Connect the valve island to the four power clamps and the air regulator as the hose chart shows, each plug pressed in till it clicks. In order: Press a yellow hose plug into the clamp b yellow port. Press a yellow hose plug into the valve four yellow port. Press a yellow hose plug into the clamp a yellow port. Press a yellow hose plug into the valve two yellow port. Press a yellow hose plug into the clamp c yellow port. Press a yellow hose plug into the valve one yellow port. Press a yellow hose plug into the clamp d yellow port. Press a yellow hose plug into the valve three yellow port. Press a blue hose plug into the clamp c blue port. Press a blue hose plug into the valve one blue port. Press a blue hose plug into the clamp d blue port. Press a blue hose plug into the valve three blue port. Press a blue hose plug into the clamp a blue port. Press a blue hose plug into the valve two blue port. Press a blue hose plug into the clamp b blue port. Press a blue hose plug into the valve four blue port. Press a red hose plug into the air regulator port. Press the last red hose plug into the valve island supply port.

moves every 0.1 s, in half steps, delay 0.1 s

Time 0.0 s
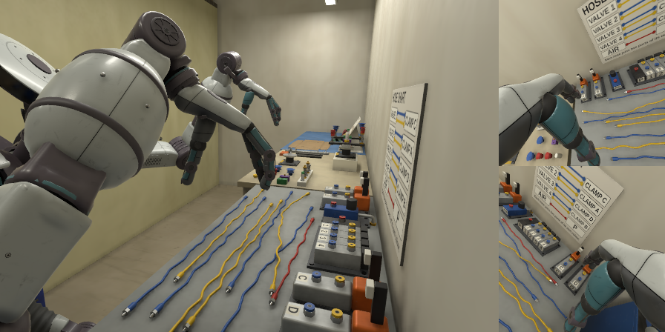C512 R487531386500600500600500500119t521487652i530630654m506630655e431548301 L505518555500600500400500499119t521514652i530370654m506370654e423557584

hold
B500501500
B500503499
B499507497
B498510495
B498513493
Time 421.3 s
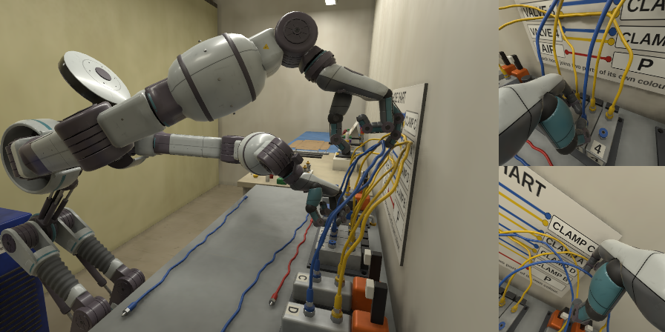C512 R556518401514599496594486469041t521516647i522600648m509554592e419515407 L556580448522588457411500455008t525463633i526424635m509445582e481549566

R493496502503500509500 L493490508t499500500m500500507
R495478503502500507500t501500500 L482488509t499499500m500500507
R495454503 L472484514m500501506e503488522
R494426504 L458478519m500501506e504488527
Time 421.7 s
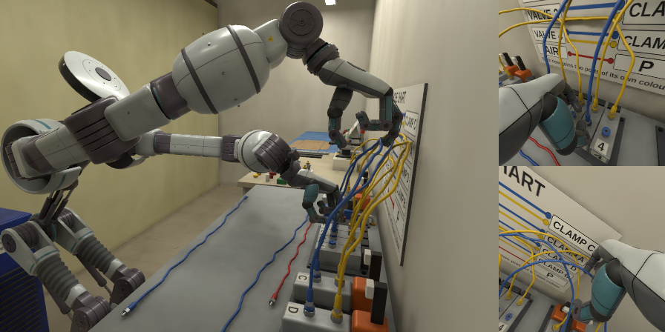C512 R554514401509600497595490469041t522516647i522600648m509554592e422511411 L553578449522588457411500455009t524462633i526422635m509445590e482548570

R485412506 L445474526e504490533
R457424515 L434476528e504490539
R427452524 L427480530e503492541
R408486524499496497500 L427488535504506501500e502496551
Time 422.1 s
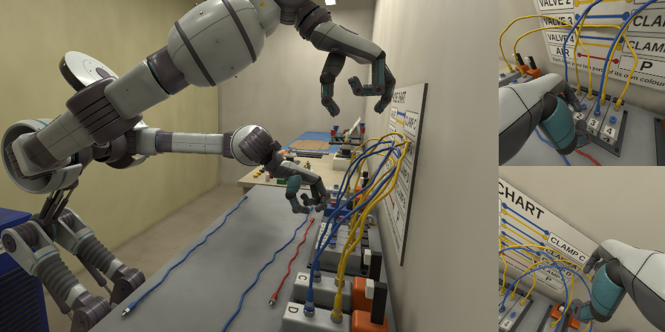C512 R546498405510599496594490469041t522516647i522600648m509554592e417504410 L539573456522587457411501455008t524462633i526422635m509446593e482546578

R399514525501490498500 L436496546506512500500e500498563
R401536530501486498500 L454504562510520501500e498498575
R408548536501482498500 L468508571512526502500e494498587
R420560543502486501500 L476510576512528502500e490498592
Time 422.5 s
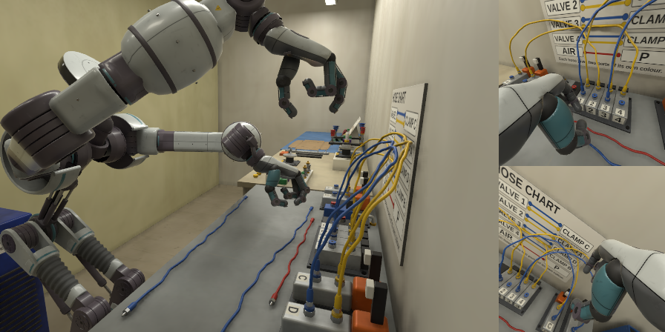C512 R525504412514599496596485478041t522516647i522600648m509554592e400514389 L528573468518590460405504468008t524462633i526422635m509446593e482546594

R431568549503492503500 L479510575513528500500
R441574556504498506500 L478510573513528500500
R448576561 L478510573513528500500
R449578563503502505500 L478510573512528502500e476494585
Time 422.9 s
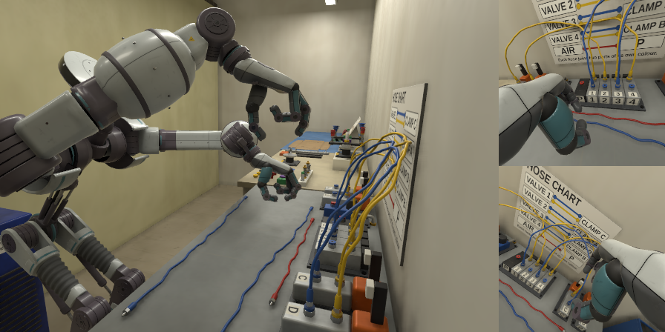C512 R512519423514599497597486480041t522516647i522600648m509554592e391524381 L522575484511593466401508488008t524462633i526422635m509446593e478546614

R449580563503504505500 L480508573512528502500e473492588
R449578563503504505500 L478506573511526499500e470494583
R450580561503504505500 L478510573511526499500e467498580
R450574561 L478508573513528500500
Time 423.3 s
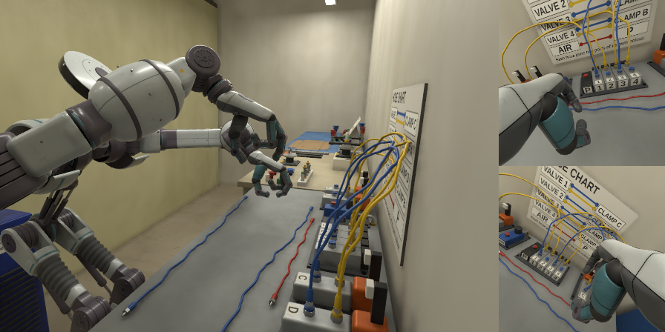C512 R501535437512599497597488477041t522516647i522600648m509554592e387530377 L517577500506596472401509509008t524462633i526422635m509446593e472545632

R449576563501502504500 L476510572513528500500
R450576561501504504500e499522497 L476508572511528499500
R450576561503504505500e499520497 L478508573511526499500
R450576561503504505500e501518498 L478508573513526500500
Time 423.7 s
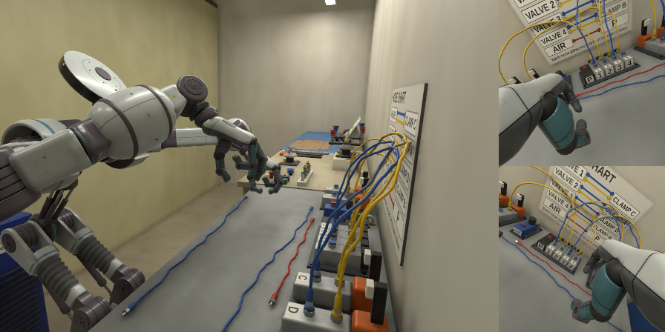C512 R489552450510599498596490475041t522516647i522600648m509554592e386536376 L512579517503598481405509530008t524462633i526422635m509446593e463545648

R450574559e509520505 L478508571512528502500
R450574561501502504500 L478508571512528502500
R450574561501504504500 L478508573511526499500
R450574561501504504500 L476510572511526499500
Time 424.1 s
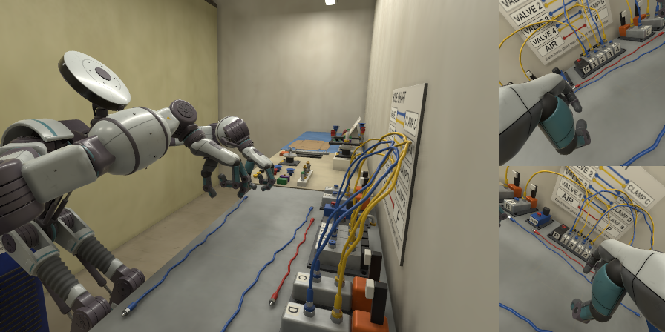C512 R477570465508600498596492471041t522516647i522600648m509554592e388541377 L506581535501600490414505552008t524462633i526422635m509446593e452544662

R452574562501504504500 L476510570511526499500
R453572558e528526518 L479508563511524499500e455492546
R457564551501502503500e526522517 L483506556510522501500e459490535
R465550541501502503500 L488504542508516503500
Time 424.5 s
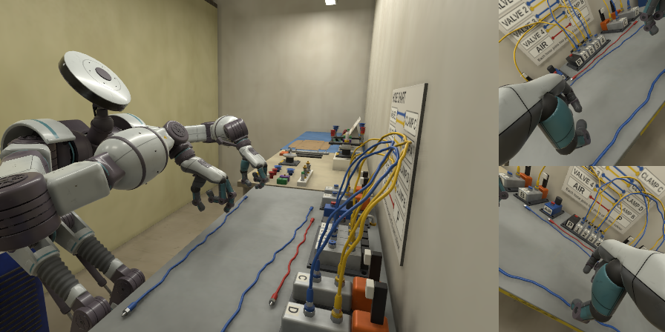C512 R468583476506600499595494470041t522516647i522600648m509554592e394548380 L502583547500600498424502565008t524462633i526422635m509446593e442543673

R475536530 L490504528504510501500
R489520515 L495504515502506501500
R496506505499500502500 L499502504502502501500
L500500500
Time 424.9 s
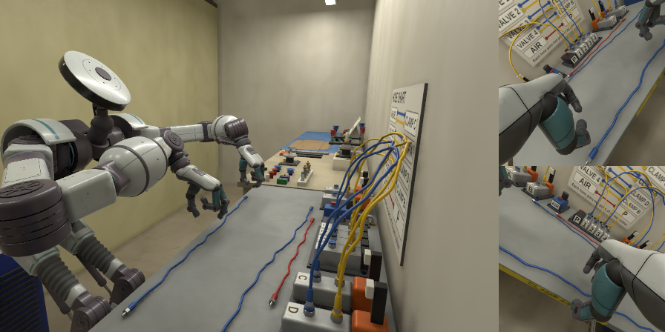C512 R465588480505600498595494469041t522516647i522600648m509554592e397550382 L500584551500600500427500569008t524462633i526422635m509446593e439543675

hold
R503500499t500501497i500498497
R508508503t501505491i501495491
R511516506t502508487i503492488
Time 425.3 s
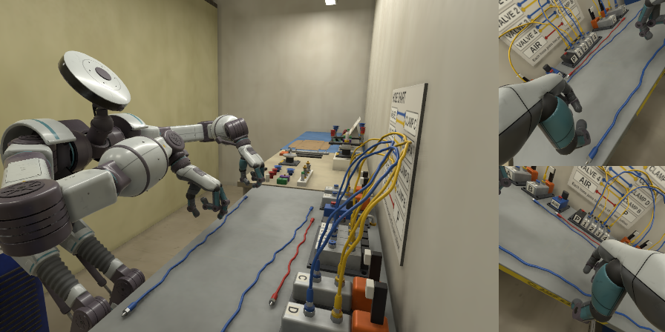C512 R466589481505600498595495469035t523520641i523596642m509554592e397551382 L500583551500600500427500569008t524462633i526422635m509446593e439543675

R515524507500502500500t502510490i503491491
R518526508t501510494i502490496
R520530509t500509498i501490499
R516534510500502500500e513512511
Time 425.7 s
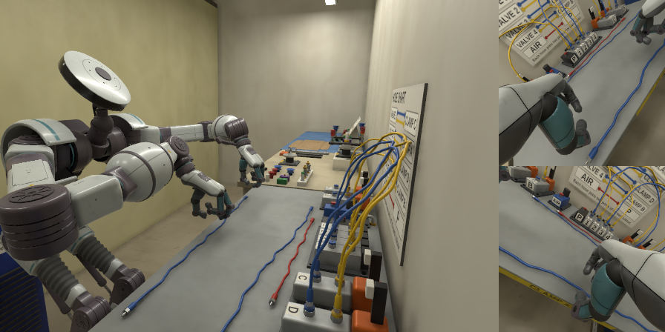C512 R469595482505600498595495468018t524531633i526584635m509554592e400554385 L500583551500600500427500569008t524462633i526422635m509446593e439543675

R513532506t500504500i500495500
R509528505t500504500i500496500
R506524502t500497500i500499500
R502520501t501502498i501494498m500500498
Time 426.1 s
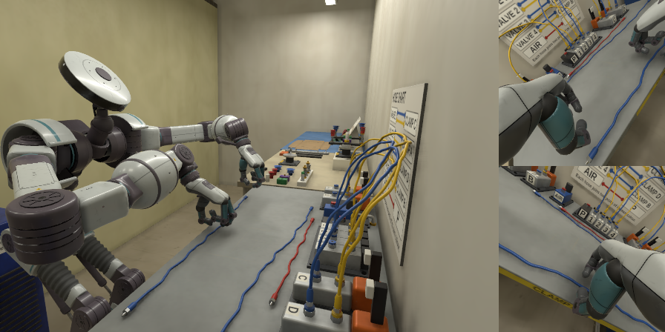C512 R471601483505600498594495467014t524533633i526580635m509554592e401557386 L500583551500600500427500569008t524462633i526422635m509446593e439543675

R500516500t500499500i500499500m500500501
R498512499t500504500
Rt500500501i500500501m500500501
Rt501505499i501495498m500500498
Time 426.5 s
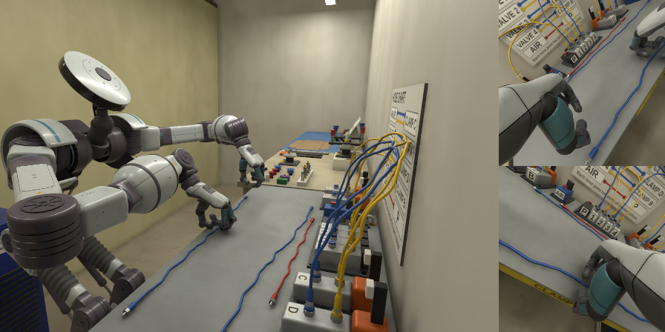C512 R471603483505600498594495467011t524535633i526578635m509554593e401559386 L500583551500600500427500569008t524462633i526422635m509446593e439543675

Rt501508497i502491496m500499496
Ri501494497m500499496
Rt500499501i499505502m500500502
Rt499496503
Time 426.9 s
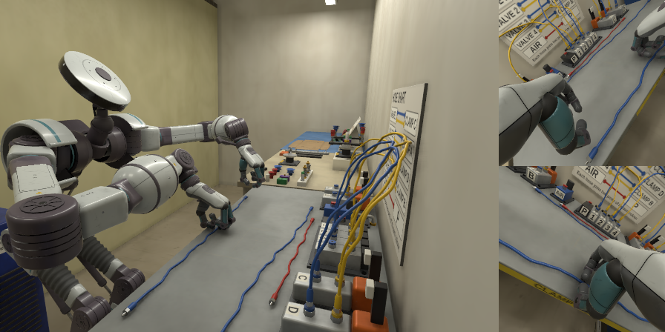C512 R471603483505600498594495467000t525542631i527572632m509553590e401559386 L500584551500600500427500569008t524462633i526422635m509446593e439543675

R500500500m500500503
R500502500m500501501
hold
Rt500498501
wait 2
Rt499503501i500497501
Rt500504500i501495500
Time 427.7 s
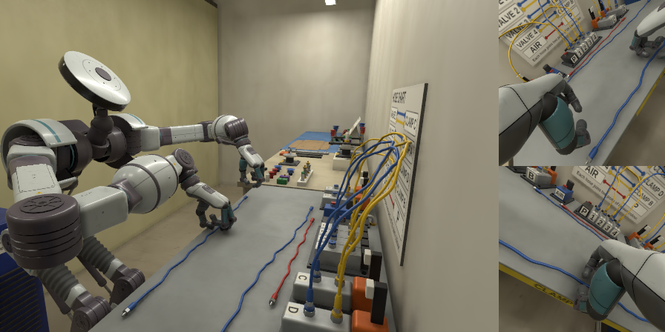C512 R471603483505600498594495467007t524539633i526578635m509554593e401559386 L500583551500600500427500569008t524462633i526422635m509446593e439543675

hold
Rt500503500i500495500
Rt500502500i500495500
Rt500502501
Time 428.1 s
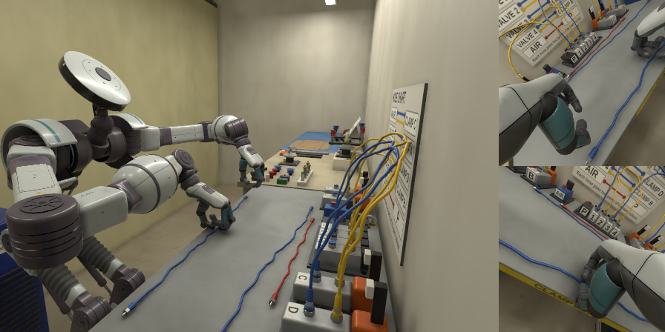C512 R471603483505600498594495467000t524543633i527572635m509554593e401559386 L500583551500600500427500569008t524462633i526422635m509446593e439543675

Rt500503500i500496500
Rt500504500i500496500
Rt500504500i500496500
Rt500504500i500496500
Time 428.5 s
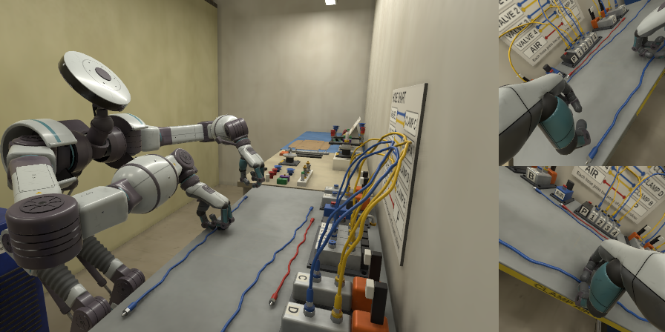C512 R471603483505600498594495467000t524546633i528567635m509554593e401559386 L500583551500600500427500569008t524462633i526422635m509446593e439543675

Rt500504500i500496500
Rt500504500i501496500
R500498500t500502499i500498499 Lt500503500i500497500
R500488500t501506497i501495497m500500497 L501500498
R502470501t501509495i501491495m500499496 L501500496
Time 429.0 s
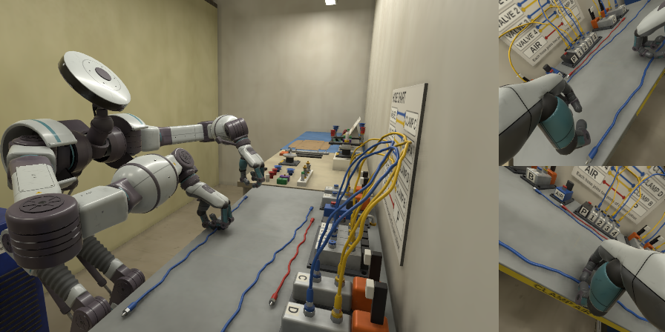C512 R471602483505600499594495467000t524547634i527567636m509555592e401558386 L500584551500600500427500569011t524464633i526420635m509446593e439543675

R506452500i502491495 L499500496
R511436498m500500496e509462503 L497500497
R516424495m500500496e509452503 L497500497
R518410496m500500496e509448503 L499500496
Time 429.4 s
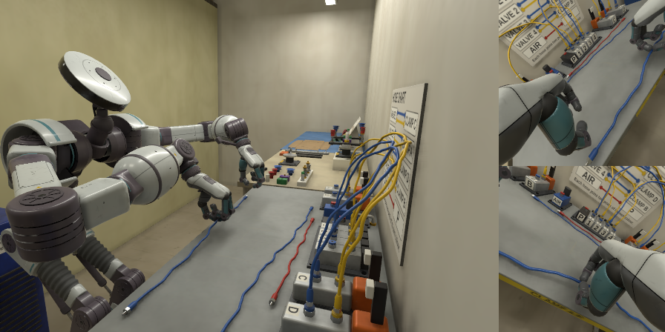C512 R473589483505600498594495467000t524547634i528566636m509554587e402551386 L500583550500600500427500569012t524465633i526419635m509446593e439543674

R521402494m500500496e511444506 L499500496
R526396492500498500500m500500496 L497500495
R526396492m500500496 L497500495
R525396494m500500496 L498500493
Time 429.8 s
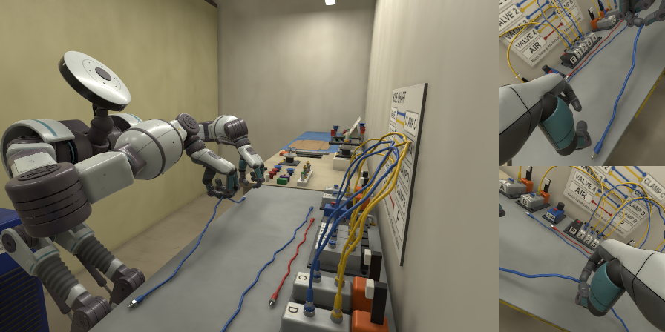C512 R478569481505600499595495468000t524547634i528566636m509554583e405540388 L500583549500600500427500569012t524465633i526419635m509446593e440543674

R525396494m500501497e513440517
R523400495e511442516 L499500497
R521408494498500499500m500502499e511452516 L499500497
R518424496e504448512 L497500495
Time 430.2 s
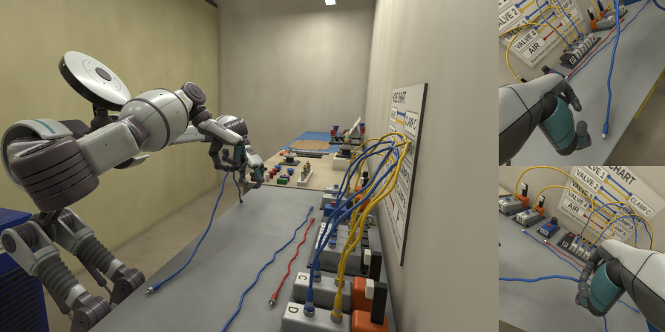C512 R483547480505600498595495468000t524547634i528566636m509555579e407528391 L499583548500600500427500569012t524465633i526419635m509446593e441543673

R516438497500498500500e493438508
R512452496e490448505 L499500497
R508464496e494468504 L499498497
R504480499
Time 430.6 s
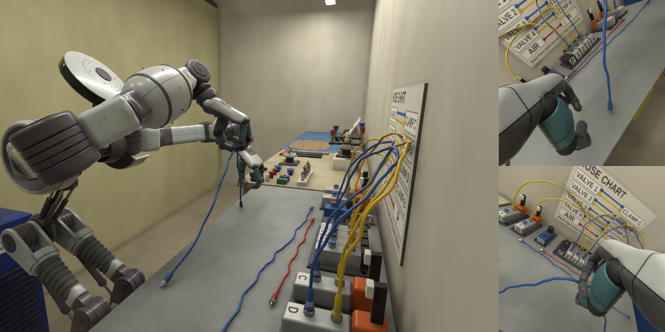C512 R486534479504600498595495469000t524547634i528566636m509556579e406518393 L499584547500600500427500569012t524465633i526419635m509446593e441544673

hold
hold
hold
hold
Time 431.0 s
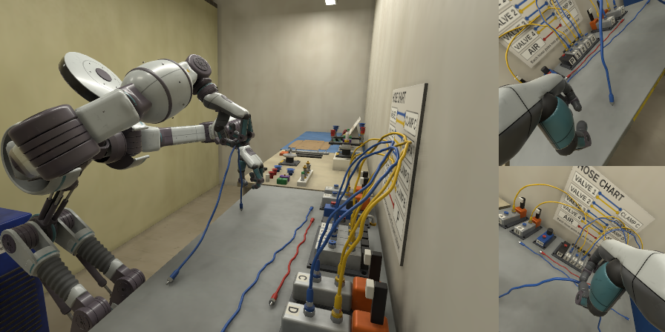C512 R486533479505600498595495469000t524547634i528566636m509556579e406517393 L499584547500600500427500569012t524465633i526419635m509446593e441544673

hold
L496504492500492500500
L493510483497484501500e510494491
L491514476497478503500
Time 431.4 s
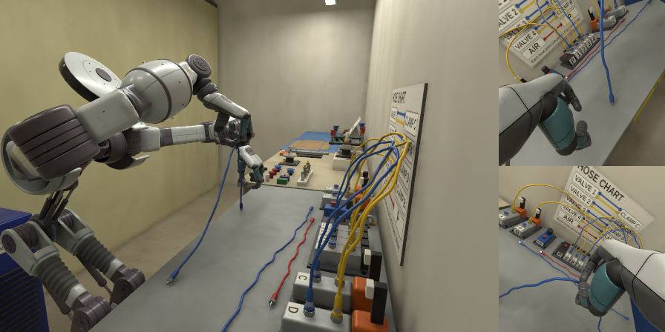C512 R486533479505600498595495469000t524547634i528566636m509556579e406517393 L498584546500600500424500566012t524465633i526419635m509446593e442544672

L488516473497472503500
L487522468497468503500
L486522466497464501500
L486522466497464501500
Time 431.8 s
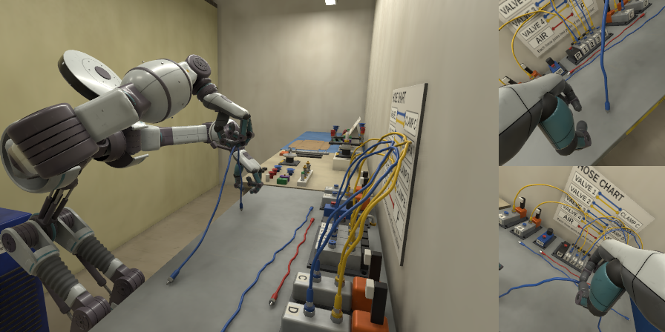C512 R486533479505600498595495469000t524547634i528566636m509556579e406516393 L496588540497600496412499547013t524465633i526419635m509446593e449545666

L484522465497468503500
L485526463499474504500e539506458
L486530461499482502500e537506451
R501500498 L490526467500490500500e528510461
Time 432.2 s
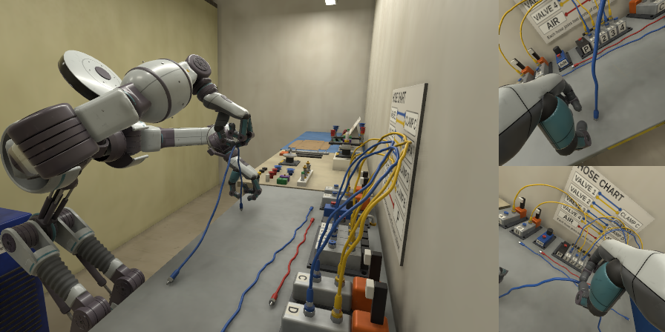C512 R486533479504600498595495469000t524547634i528566636m509556579e406517393 L492595531496600493403498525013t524465633i526419635m509446593e457547657

L493520477e518508472
L496512488
hold
hold
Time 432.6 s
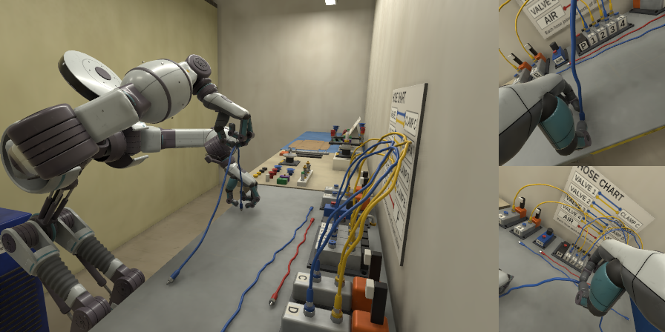C512 R486533479505600498595495469000t524547634i528566636m509556579e406517393 L491597527496600493403498524013t524465633i526419635m509446593e459548653

hold
L499502497
L497502495
hold
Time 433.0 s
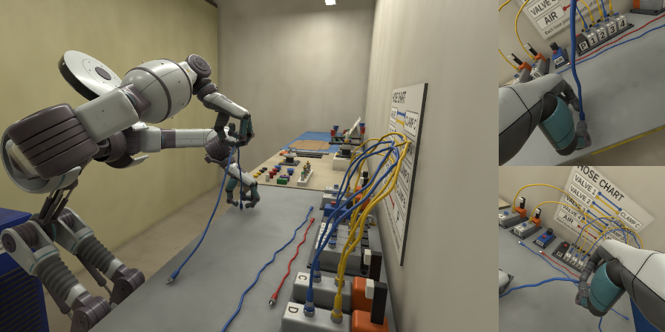C512 R486533479505600498595495469000t524547634i528566636m509556579e406517393 L491597527496600493403498524013t524465633i526419635m509446593e459548653

hold
hold
hold
Lt500497500i500504500
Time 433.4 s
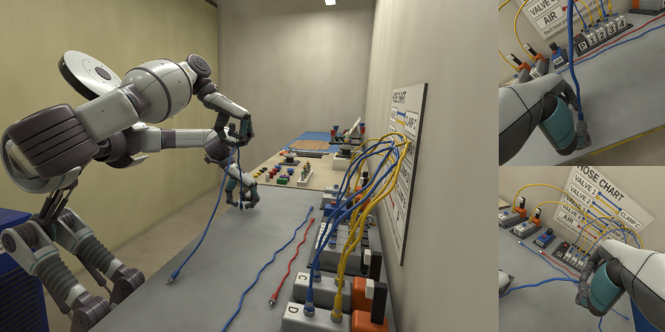C512 R486533479505600498595495469000t524547634i528566636m509556579e406517393 L491597527496600493403498524013t524465633i526419635m509446593e459548653

L499500497t499495500i500505500
Lt500496500
Lt500497500i501505500
Li501505500
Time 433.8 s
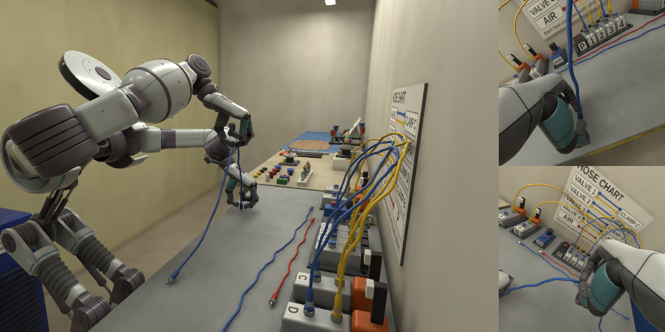C512 R486533479505600498595495469000t524547634i528566636m509556579e406517393 L491597526496600493403498524006t524461633i526423635m509446593e460549653

Li501505500
Lt500497500i500505500
Lt500496500i500505500
Lt500501500i500501500
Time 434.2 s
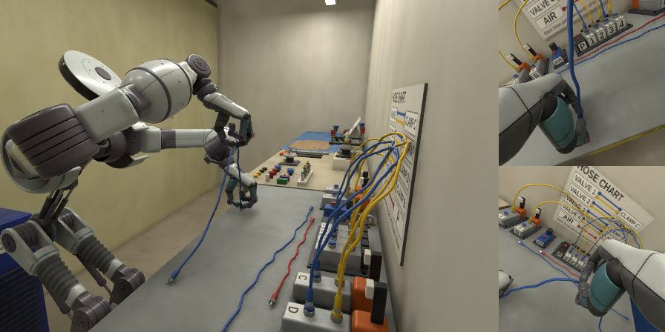C512 R486533479505600498595495469000t524547634i528566636m509556579e406517393 L491597526496600493403498524002t524459633i527429636m509446593e460549653

Lt501497498i501503497m500500499
Lt501493496i502507495m500501496
Lt501489495i502510494
Lm500500496
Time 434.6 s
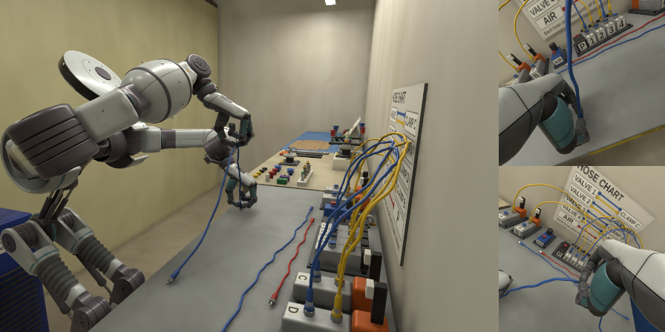C512 R486533479505600498595495469000t524547634i528566636m509556579e406517393 L491597526496600493403498524000t524458632i528430635m509446591e460549653

Lt501490496i501510495m500500496
Lm500500496
Lm500500496
Li502510495m500500496
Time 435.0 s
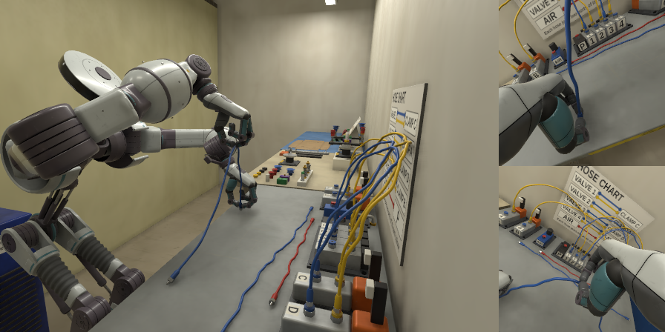C512 R486533479505600498595495469000t524547634i528566636m509556579e406517393 L491597526496600493403498524000t524458632i527430635m509446586e460549653

hold
Lm500500496
hold
hold
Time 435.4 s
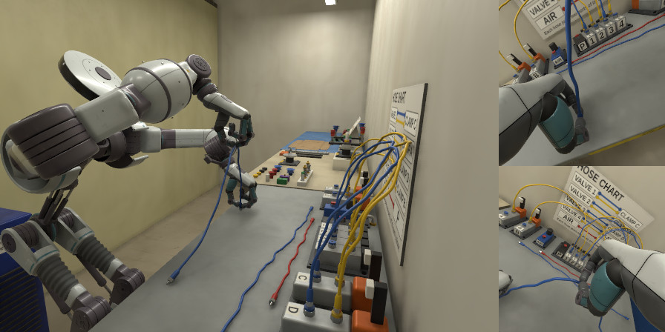C512 R486533479505600498595495469000t524547634i528566636m509556579e406517393 L491597526496600493403498524000t524458632i527430635m509446581e460549653

Lm500498498
hold
hold
R508498507 L507486504500498500500
R518494516500502500500 L514472509498498499500
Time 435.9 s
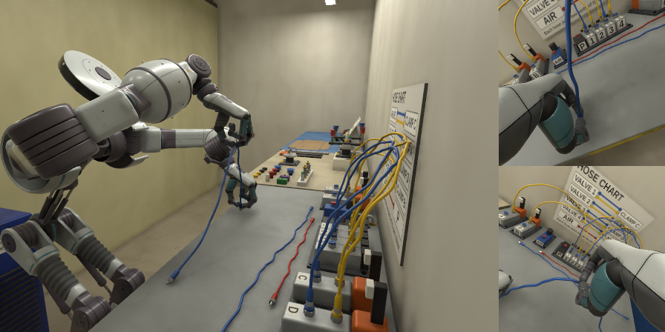C512 R487533479505600498595495469000t524547634i528566636m509556579e406517393 L491596527496600493403498523000t524458632i527430635m509444579e459548653

R528492524 L523456512496496499500
R536490531 L530444517494494500500
R543488536499502497500 L539434522494492500500e489470515
R548486539 L550430527492490499500
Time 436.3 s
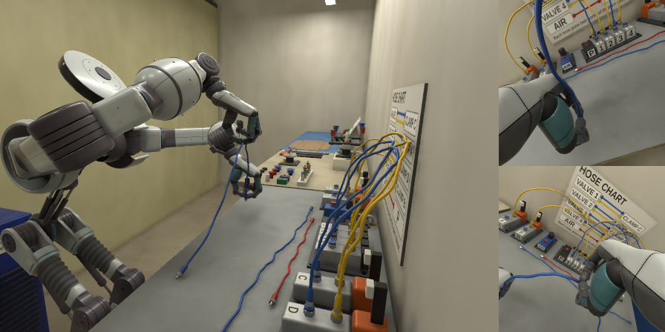C512 R496530487505600498594495467000t524547634i528566636m509556579e413515400 L499583531497599488402499518000t524458632i527430635m509444579e457544656

R554486546 L566442535490488499500
R561484550499502497500 L580462544487486500500
R562484553e542478563 L588482546485484499500
R562484553501504498500e538476563 L591492550486484497500
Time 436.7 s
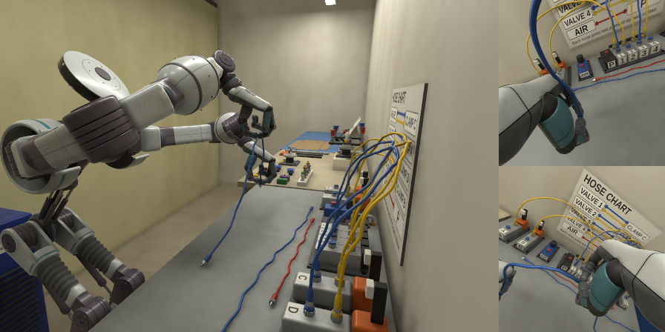C512 R507527496505600497594494466000t524547634i528566636m509556579e423511413 L514576538498598480400500509000t524458632i527430635m509444579e453543661

R563482551e537480565 L591496550486484497500
R561482550499502497500e538484570 L591498550486484497500
R563482551499502496500e535482571 L591498550487484496500
R562484553499502496500 L591498550487484496500
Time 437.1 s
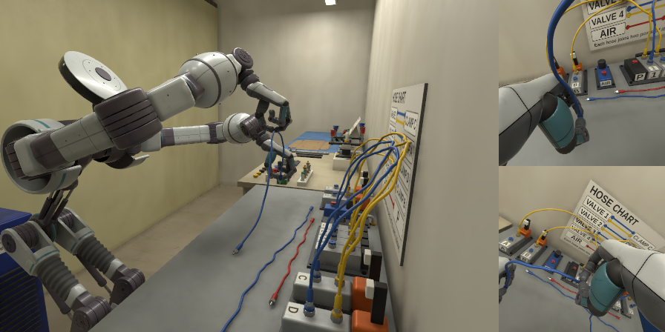C512 R521523507505600497593494464000t524547634i528566636m509556579e431507428 L534575549502595470400502498000t524458632i527430635m509444579e450544664

R562482553499502496500 L591496550486484497500
R561482550499504497500 L589498549486484497500e500504500
R561482550 L592498548486484497500e503502497
R559484550499502496500 L590496547487484496500e506504494
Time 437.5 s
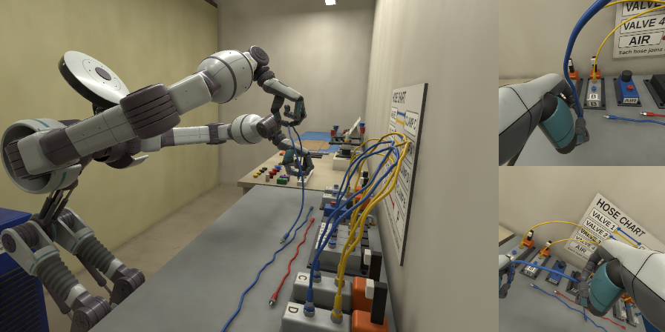C512 R535519518505600497592494462000t524547634i528566636m509556579e437504446 L554573560507592461401501486000t524458632i527431635m509444579e450545664

R555486544 L587498544489484496500e510506489
R549486537499502496500e507474566 L579498541489484496500e513506487
R540486532e498462556 L568498536491486497500
R530490525e495466545 L554498529492490497500
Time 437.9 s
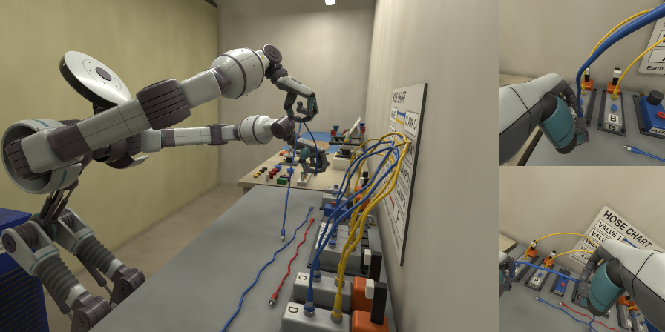C512 R546517527506600496592493461000t524547634i528566636m509556579e439499462 L572573569512588454403500475000t524458632i527431635m509444579e452546662

R523490518e496474537 L540498520494492498500
R517494512501502498500e495484526 L528500511496494499500
R509496505e497490514 L515500505
hold
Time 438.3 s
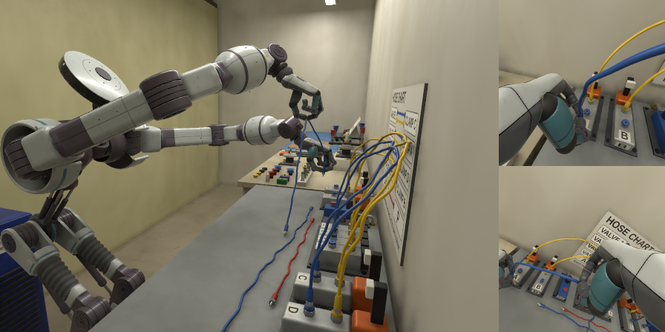C512 R550515530507600496591492460000t524547634i528566636m509556579e439495468 L579572572514586452404500472000t524458632i527431635m509444579e454547660

L500502500
L500500500499500497500
R500500500
hold
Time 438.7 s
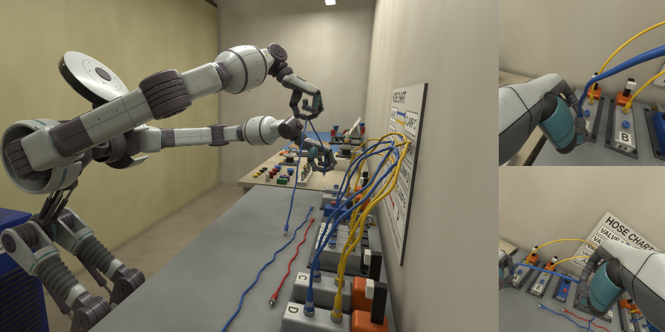C512 R549515530507600496591492460000t524547634i528566636m509556579e439495468 L579572572515586451404501472000t524458632i527431635m509444579e454547660

hold
hold
hold
hold
hold
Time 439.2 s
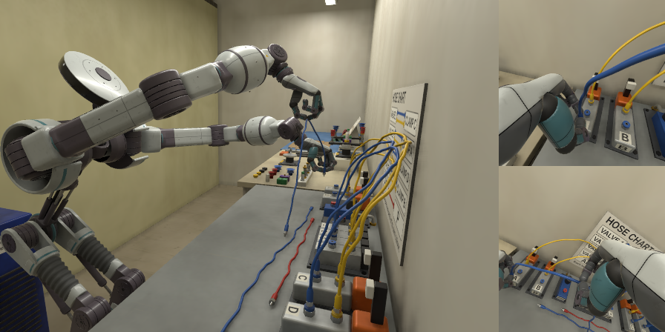C512 R550515530507600496591492460000t524547634i528566636m509556579e439495468 L579572572515586451404501472000t524458632i527431635m509444579e454547660

R510508495 L515504494502500501500
R523516489 L531508489504500501500
R533524484 L543512485506498502500
R535526482 L547514484506498502500
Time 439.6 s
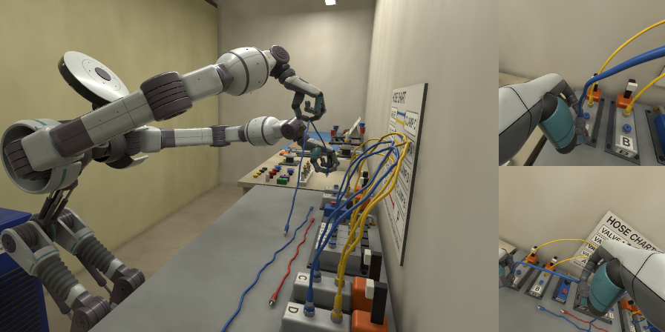C512 R555519528507600496591492460000t524547634i528566636m509556579e440497469 L585574570514588454404500471000t524458632i527431635m509444579e458547655

R530524485 L543514485506500500500
R525518487 L533514490504500499500
R518512491 L516516495503498499500
R513510494 L506518500
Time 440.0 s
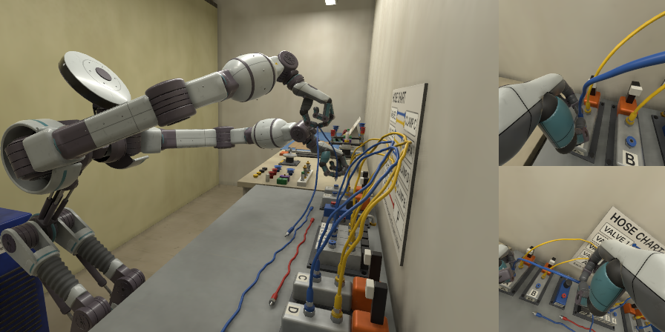C512 R559522525507600496591492460000t524547634i528566636m509556579e441500471 L591577568514589456404501471000t524458632i527431635m509444579e463548648

R509508497 L500514500e499498502
R508506496 L500510500
R506502496 L500508500
R506502496 L500510500
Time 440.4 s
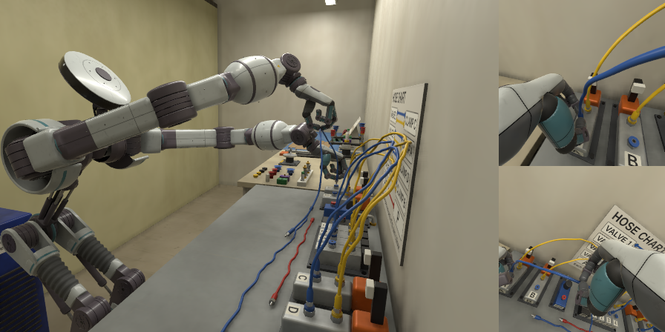C512 R561524524507600496591492460000t524547634i528566636m509556579e442502472 L592580568515589456404501471000t524458632i527431635m509444579e463549648

R505504497 L500508500
L500506500t503489496i502511495
hold
R502500501
